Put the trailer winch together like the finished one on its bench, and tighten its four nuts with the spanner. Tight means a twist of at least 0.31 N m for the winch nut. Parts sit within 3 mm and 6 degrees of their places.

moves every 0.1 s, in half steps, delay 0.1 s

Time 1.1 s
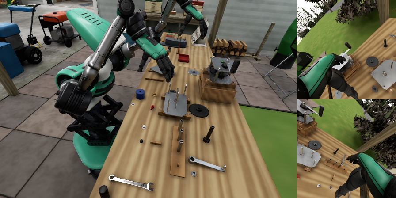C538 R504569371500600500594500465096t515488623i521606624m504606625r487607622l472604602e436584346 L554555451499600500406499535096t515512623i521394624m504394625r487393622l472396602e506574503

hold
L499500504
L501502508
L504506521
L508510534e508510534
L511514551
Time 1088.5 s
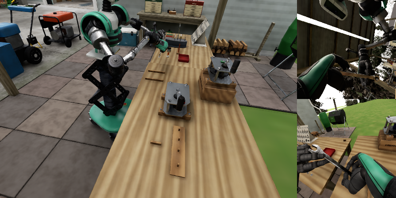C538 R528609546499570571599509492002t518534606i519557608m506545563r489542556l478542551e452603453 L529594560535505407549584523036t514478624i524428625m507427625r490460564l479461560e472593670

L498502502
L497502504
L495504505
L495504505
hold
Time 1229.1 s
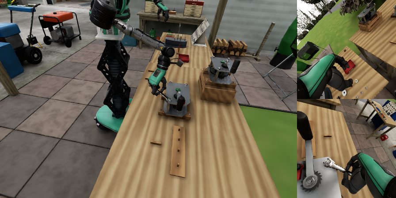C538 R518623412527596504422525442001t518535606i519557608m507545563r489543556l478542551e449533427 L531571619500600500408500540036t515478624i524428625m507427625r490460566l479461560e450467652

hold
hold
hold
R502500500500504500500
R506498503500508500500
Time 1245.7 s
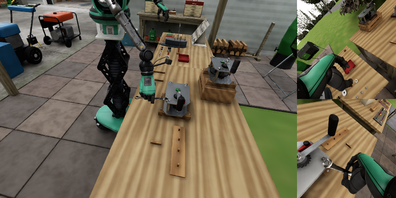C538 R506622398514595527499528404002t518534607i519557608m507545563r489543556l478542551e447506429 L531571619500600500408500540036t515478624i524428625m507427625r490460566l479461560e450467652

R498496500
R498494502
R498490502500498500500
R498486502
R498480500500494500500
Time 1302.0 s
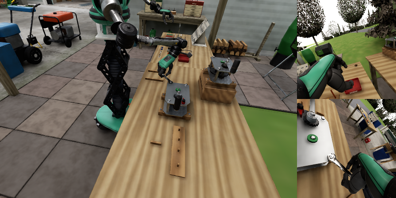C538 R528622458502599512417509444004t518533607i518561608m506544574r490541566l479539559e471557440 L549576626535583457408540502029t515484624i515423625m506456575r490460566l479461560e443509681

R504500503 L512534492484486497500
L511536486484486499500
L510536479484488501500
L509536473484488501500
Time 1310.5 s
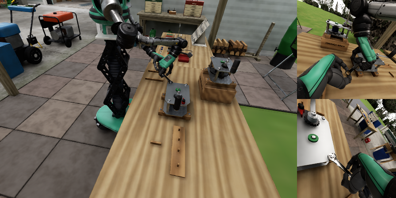C538 R529622458502599512417509444004t518533607i518561608m506544574r490541566l479539559e471558441 L520619476494556418400500507007t516468623i516437624m507456568r490460560l479460554e475589599

Lt500497500i501506499m500500497r500499497l500499498
Lm500499498
Rt500497500i500497497 Lt501496499r500499499l500499499
Rt500494500i500501497 Lr499498499
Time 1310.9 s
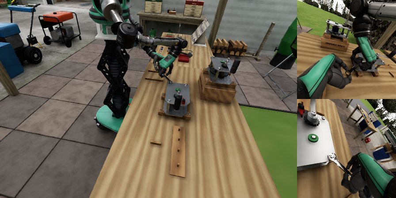C538 R529622458502599512417509444004t518533607i518561608m506544574r490541566l479539559e471558441 L520619476494556418400500507008t515469624i516437625m507456564r490459557l478459552e475589599

Ri499501497
R504498501i499501498 Lt500493498i500507498
Ri499501499
R498498500i499502501
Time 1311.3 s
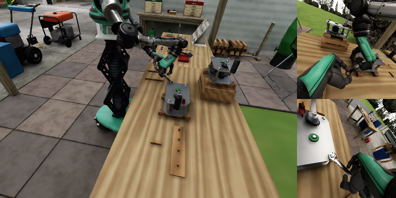C538 R529622458503599512418509444011t518528607i518563605m506544574r490541566l479539559e472558441 L520619476494556417400499507008t515470624i515437625m507455564r489457556l478459551e475589599

R496496499i499503502
R498490500e501488494 L502498502
R500484500 L504498503500502500500t501491498i501508498m500500499e517490507
R498482500t499500500e503482492 L508500503500506500500
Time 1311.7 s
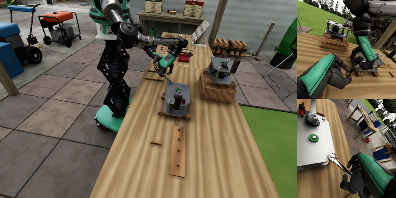C538 R529621458502599512418509444013t518527607i517566607m506544574r490541566l479539559e472557440 L520619476494556417400499507008t515470624i515437625m507455564r489457556l478459551e475589599

R498482500 L511500506500510500500t501490498i502509498e536478513
R498490500 L515500507500510500500t501487497i502510497
R498494500500498502500 L517500507500510500500t501485496i502511497
R494500499498496500500 L517500507500510500500t501484495i502513496
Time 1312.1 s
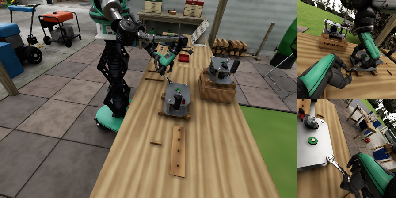C538 R529618458503599512418509444013t517528607i517567607m506544574r490541566l479539559e472554439 L522619476489556418401500513008t516470624i516438625m507455563r489457556l478459551e482585602

R492500499496496499500 L517500507500510500500t501482494i502514495
R490500500494494499500 L517500505500510500500
R488500500494494499500 L517500505500510500500i502515495
R486500499494492497500 L517500507500510500500
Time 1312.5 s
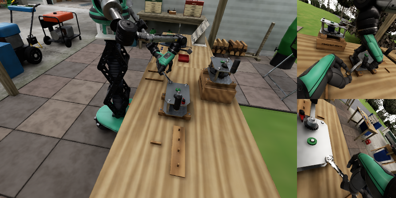C538 R527618458502600509419507441013t517528607i517567607m506544574r490541566l479539559e471553438 L524619477484556419402499519007t516469624i516438625m507455563r489457556l478459551e485583603

R484502499492492497500 L517500507500510500500
R484500499492492497500 L517500505500510500500
R484500497492492499500 L517500505502510500500
R486498497492492499500e487502496 L517498505500510500500
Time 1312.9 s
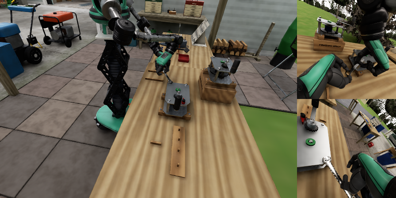C538 R524618457504600505423506437013t517528607i517567607m506544574r490541566l479539559e468552437 L527619478478556420404499526007t516469624i516438625m507455563r489457556l478459551e490578603

R486500497492492497500 L517498505500510500500
R488500498494494497500 L517500505500510500500
R490500498496496499500e490504498 L517500505500508500500
R494500501498496500500 L518500503500508500500
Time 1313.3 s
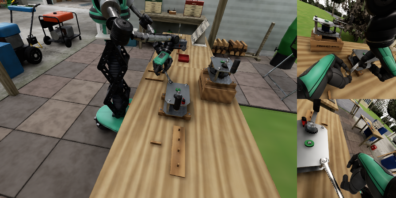C538 R521618456506600500427505432013t517528607i517567607m506544574r490541566l479539559e465552436 L529619478472556422406499533007t516469624i516439625m507455563r489457556l478459551e495572603

R496500501 L518500503502508500500e522470492
L513498504502506500500
L508500503
hold
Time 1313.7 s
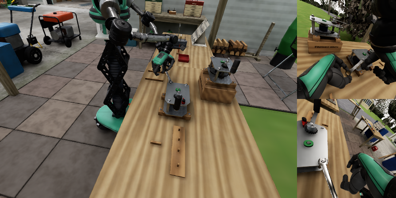C538 R520618456507600499428504431013t517528607i517567607m506544574r490541566l479539559e464553435 L532619479468556424408499538007t516469624i516439625m507455563r489457556l478459551e499567602

R500500502
hold
hold
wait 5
Le504492501
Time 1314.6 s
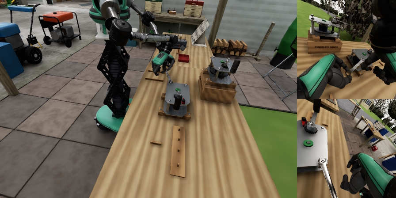C538 R520618456506600499428504431013t517528607i517567607m506544574r490541566l479539559e464553435 L532619479468556424408499538007t516469624i516439625m507455563r489457556l478459551e500566601

Le509484498
Le513480496
Lt502483494i501514495e513480496
Le511482496
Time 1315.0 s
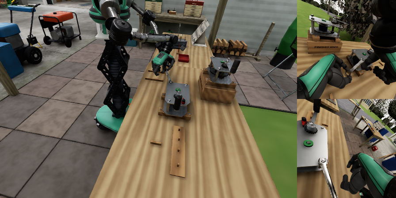C538 R520618456506600499428504431013t517528607i517567607m506544574r490541566l479539559e464552435 L532619478468556424408499538007t516469624i516439625m507455563r489457556l478459551e501564601

L502498502e509482496
L495500503500496500500e504494503
L487500502500490500500
L481500503500488500500
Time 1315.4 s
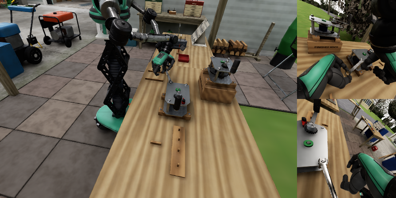C538 R520619456506600499428504431013t517528607i517567607m506544574r490541566l479539559e464553435 L531619478469556423407499537006t516468624i515438625m507456563r489457556l478459551e502563601

L481496503500488500500
L489498506500492500500t501487496i502513496m500499500l500499499
L495498507t500492498i501508498
L500500510t500494499i501506498e502496509
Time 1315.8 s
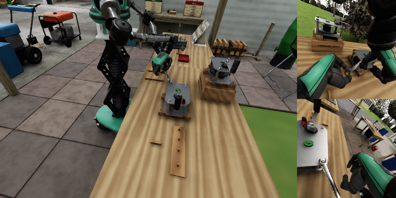C538 R520619456506600499428504431013t517528607i517567607m506544574r490541566l479539559e464553435 L529619479475556421404499530005t516467623i515438625m507455563r489457556l478458551e500566603

L501500514t500492498i501509497
L501498514t500494498i501507498
L500498512i501506498
L501498508l501501501
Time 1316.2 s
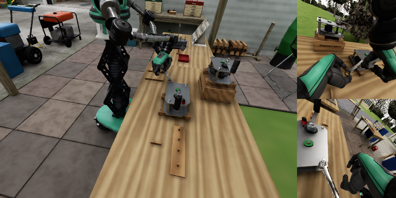C538 R520618456506600499428504431013t517528607i517567607m506544574r490541566l479539559e464553435 L529618481475556421405499530006t516467624i515439625m507455563r489457556l478458551e501566605

L501500508i501504499
L495500503500496500500t500497499i501504499
L500500498500500500500t499504502i499497502m500502512r501503510l501502508
Lt499503503i499497503
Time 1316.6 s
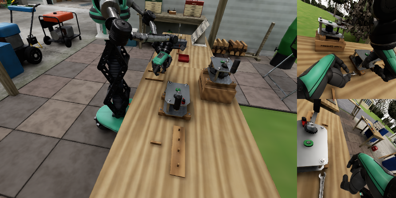C538 R520619456506600499428504431013t517528607i517567607m506544574r490541566l479539559e464553435 L529619482476556421404499529000t516461622i517445623m507455563r489457556l478459551e500566606

Lt499502502i499498502
Lt499497501i500504501
Lt500495500i501506500
Lt500495500i501507499
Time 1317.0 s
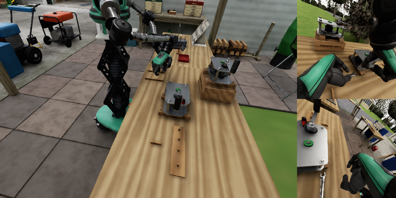C538 R520619456506600499428504431013t517528607i517567607m506544574r490541566l479539559e464553435 L529619482475556421405499530000t515463624i516444626m507457574r490460566l479461559e500566606

L500498502t500501500i500500499
L501496506t500502500
L504492511i500497500
L506484521t500504500i499494500
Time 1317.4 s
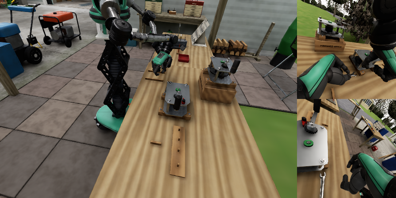C538 R520619456506600499428504431013t517528607i517567607m506544574r490541566l479539559e464553435 L529618483475556421405499530000t515462624i516446625m507457574r490460566l479460559e501565607

Rt500499500 L509478530t500503500i500496500
R502502502 L512472545t500508500i499492500
R505504507502500498500t500497500i500503500 L515466554500500500500t500503500i500497500
R510508512505498497500 L513464561502498500500t500507500i499493500e516458558
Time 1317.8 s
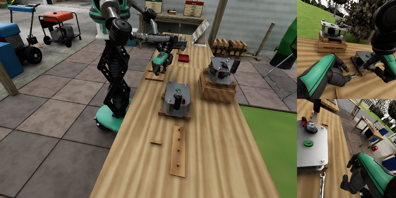C538 R520619456506600499428504431013t517527607i517567607m506544574r490541566l479539559e465553436 L531613490475556421404499529005t515468624i516439625m507457575r490460566l479460559e503561616

R516514515507496497500t500497500i500503500 L512464565504496499500t500507500i499493500
R521520518507496495500t499496500i499504500 L508468567506496499500
R524522523509496496500 L503472570506494499500
R526522525509496494500t499494500i499506500 L501472571506494499500
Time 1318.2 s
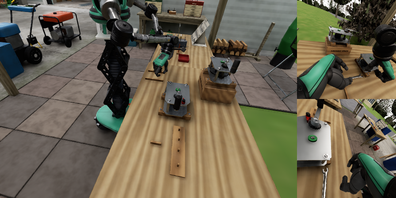C538 R523622459509600504429509430019t517523606i517571607m506544574r490541566l479539559e466555437 L533607502478559422404499527015t515474625i515432625m507457575r490460566l479460559e505554625

R528524525509496494500t500497500i500503500 L501474571506492499500i500499500e495460560
R526526525509496494500t499493502i499506502 L501476571508492499500
R526528525509496496500t500497501i500503501 L501478571508492499500
R523530520509496496500t499494504i499506505 L501476573508494499500
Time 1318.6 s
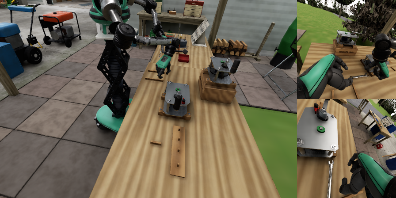C538 R530627465512599511432517429030t516516608i516578609m506544574r490541566l479539559e469560441 L534601518483563424402499520017t515475624i515431625m507457575r490460566l479460559e503545641

R521534516t499498502i499502502 L501476573509494498500
R516538511505498497500t499496504i499503504 L501476573509492498500e476458555
R515540507t500497505i500502504 L501478571508492499500
R511540504t500498504 L501478569508492499500
